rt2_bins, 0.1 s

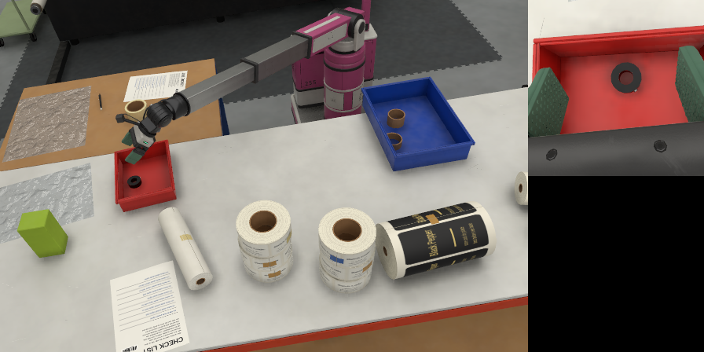R 806 -1022 669, 16 -77 -62, -98 -21 0, 94. Camera 2072 -584 1772, -68 2 -73, 13 99 -10

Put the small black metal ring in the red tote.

0 127 132 136 128 128 128 1
